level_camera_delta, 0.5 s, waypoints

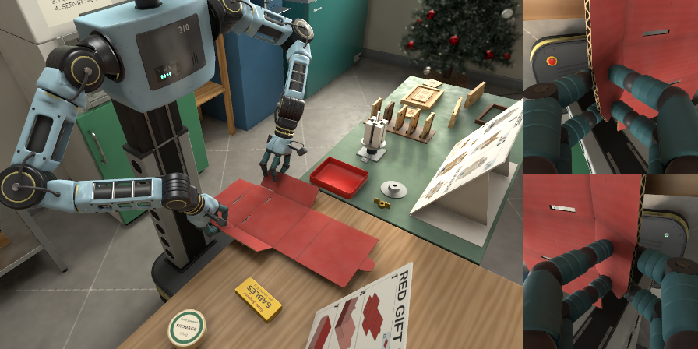R -167 724 657, 28 89 36, -56 46 -69, 0, tips 19 -5 129, 19 11 130, -19 9 130, -19 -6 129. L -11 722 847, -31 89 -34, -57 -46 -68, 0, tips 19 5 129, 19 -10 131, -19 -8 130, -19 7 129. Base. Camera 1578, -4 65 76, 100 6 0

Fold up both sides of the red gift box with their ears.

R533489536462501529500t500505498i500486493m500487494r500510495 L472491460536499468500t500495498i500515493m500513494r500487494 B500500500
